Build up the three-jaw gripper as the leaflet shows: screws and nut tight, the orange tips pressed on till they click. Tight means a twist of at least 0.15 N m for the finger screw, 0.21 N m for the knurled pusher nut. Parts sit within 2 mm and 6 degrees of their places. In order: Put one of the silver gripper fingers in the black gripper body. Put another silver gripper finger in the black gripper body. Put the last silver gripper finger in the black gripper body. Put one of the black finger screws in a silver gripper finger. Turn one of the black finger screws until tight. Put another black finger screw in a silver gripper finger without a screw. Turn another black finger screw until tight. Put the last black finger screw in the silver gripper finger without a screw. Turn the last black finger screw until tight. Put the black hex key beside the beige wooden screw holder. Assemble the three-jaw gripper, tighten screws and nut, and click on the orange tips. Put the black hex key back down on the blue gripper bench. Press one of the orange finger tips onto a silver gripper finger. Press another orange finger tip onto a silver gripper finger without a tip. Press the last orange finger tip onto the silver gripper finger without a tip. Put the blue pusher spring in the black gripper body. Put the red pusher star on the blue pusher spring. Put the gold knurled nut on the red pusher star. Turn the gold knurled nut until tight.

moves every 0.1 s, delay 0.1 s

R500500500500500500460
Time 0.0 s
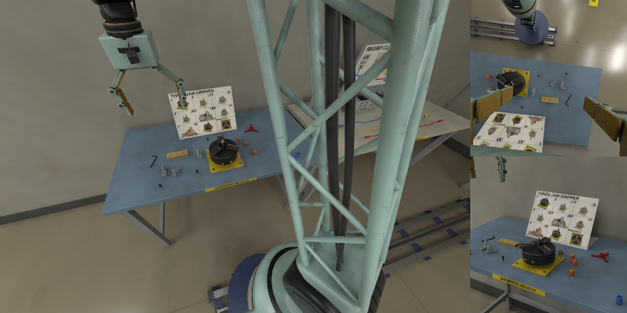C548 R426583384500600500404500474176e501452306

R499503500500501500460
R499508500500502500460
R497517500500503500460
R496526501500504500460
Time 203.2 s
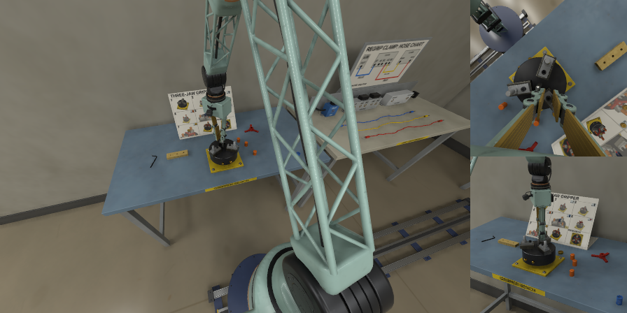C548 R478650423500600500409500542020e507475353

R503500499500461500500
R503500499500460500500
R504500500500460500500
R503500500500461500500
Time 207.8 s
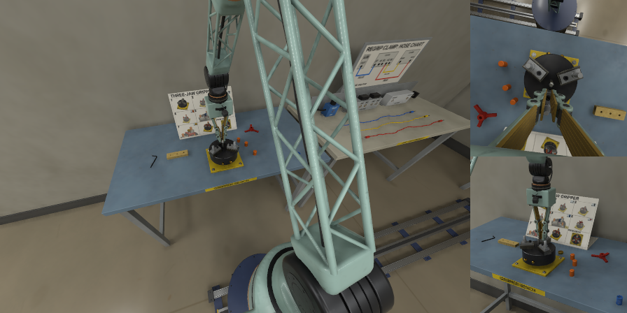C548 R480650423500600501406500467011e508474353

R500510500
R500513500
R500516500499502499500
R500516500499509499500
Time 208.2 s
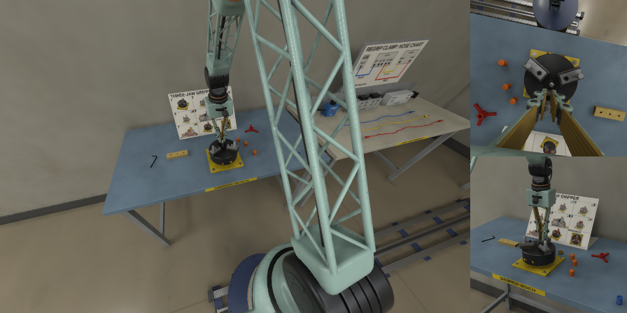C548 R479650423500600502406500467011e508474353

R499516500498516500500
R499516500498519500500
R499516500498520500500
R499515499499520500500
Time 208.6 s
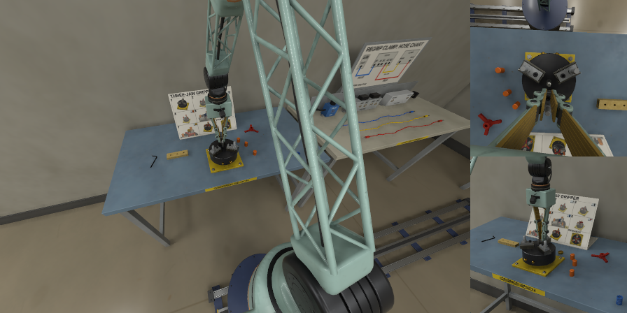C548 R479650423500600501401500485012e507475354

R499515499499519500500
R499511499499512501500
R500507500500505500500
R500503500
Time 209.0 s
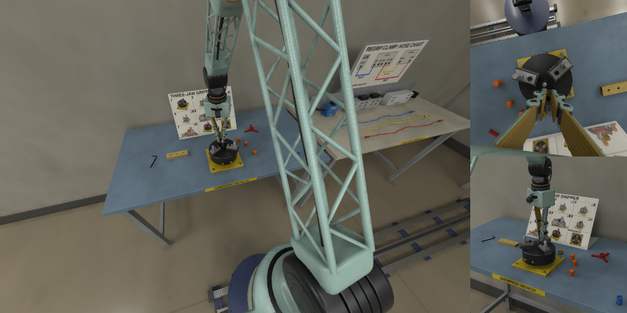C548 R479650423500600501400500508013e507475353

R500499500
hold
hold
R500498500500501500500
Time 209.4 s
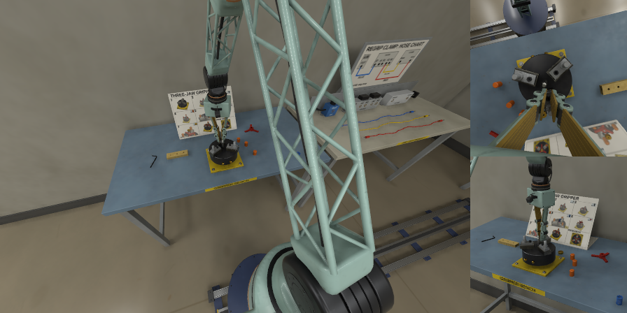C548 R479650423500600500400500509012e507475353

R500498500500501500515
R500498499500501500507
hold
hold
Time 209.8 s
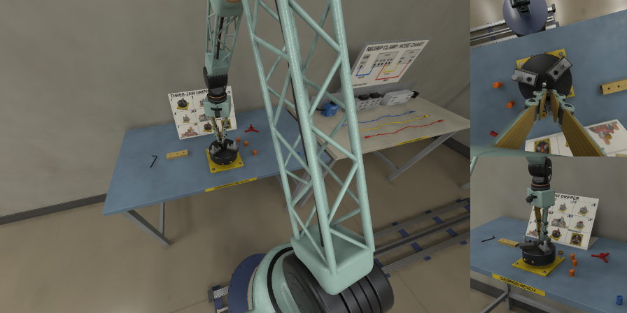C548 R479650423500600500401500510025e507475353

hold
hold
hold
hold
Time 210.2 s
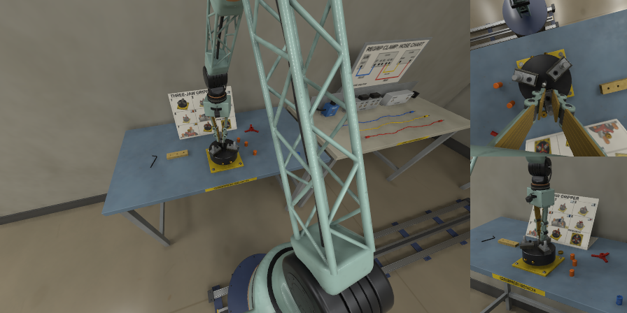C548 R479650423500600500401500510020e507475353

R501500501500492500500
R501500500500484500500
R501500500500482500500
R502500500500482500500
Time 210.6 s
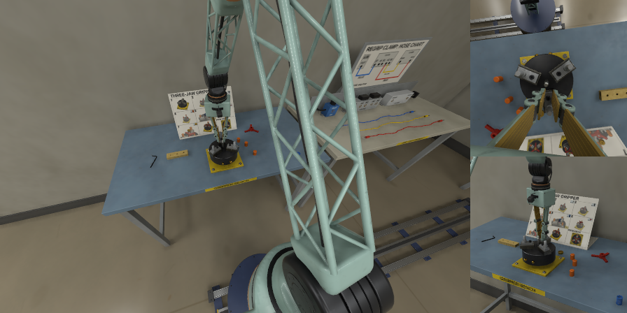C548 R479650423500600500400500495020e508475353

R502500500500482500500
R502500500500482500500
R501500501500482500500
R501500501500484500500
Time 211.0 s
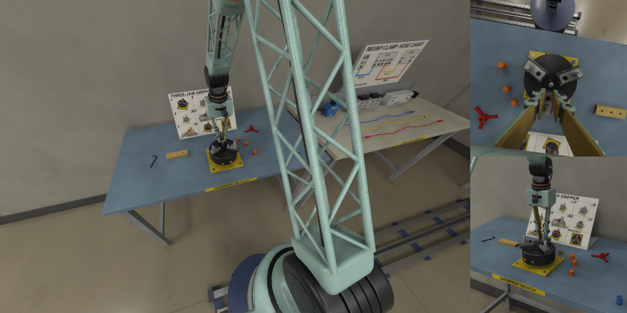C548 R480650423500600500406500467020e508474353

R501500500500490500500
hold
hold
R499500500500501500481
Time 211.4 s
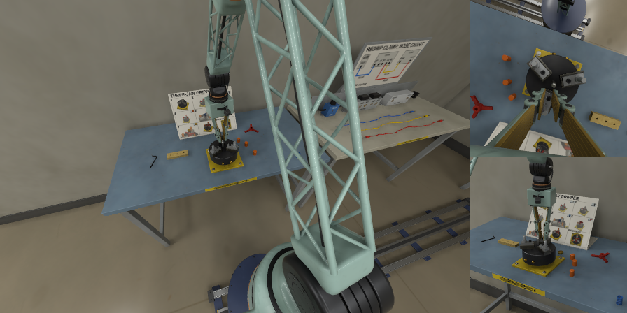C548 R480650423500600500410500455020e509474353

hold
R500500500
hold
hold
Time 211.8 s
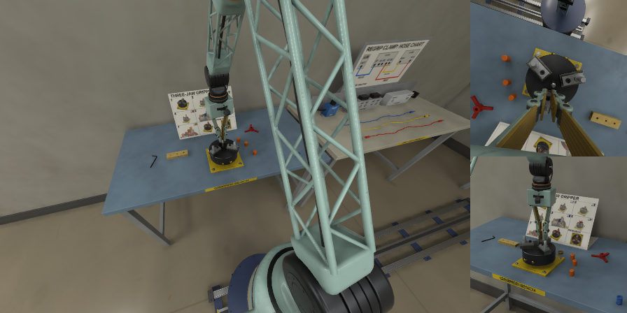C548 R480650423500600500410500456011e508474353

hold
R500501500
R500503500
R500506500
R500509500
R500512500
R500514500
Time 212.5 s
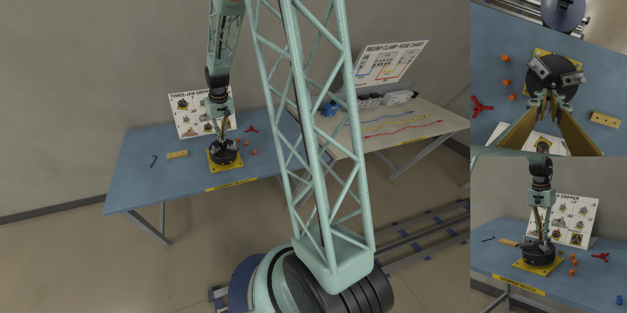C548 R480650423499600501410500456011e508474353

R500517500499501499500
R500517500499508499500
R499517500498515499500
R499517500498519500500
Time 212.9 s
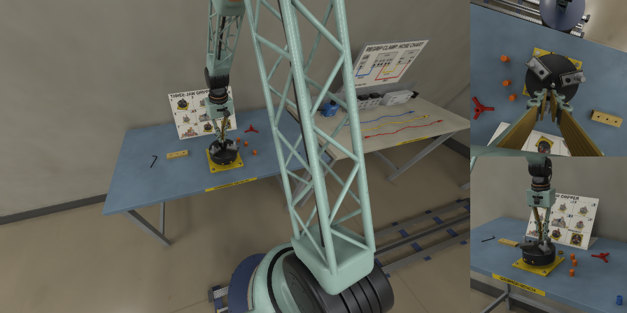C548 R480650423500600502408501461011e508474353

R499516500498518500500
R499512500499512500500
R500508500
R500504500
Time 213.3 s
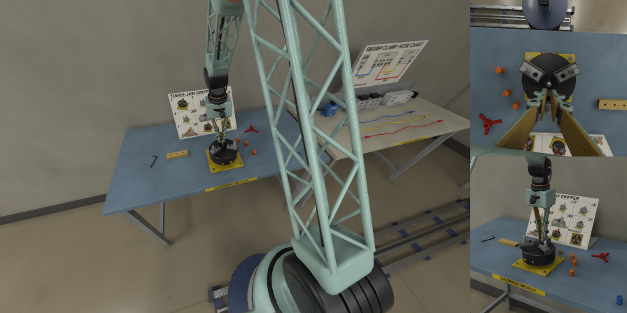C548 R479650423500600501401500483012e508474353

R501500500
R500499500
hold
hold
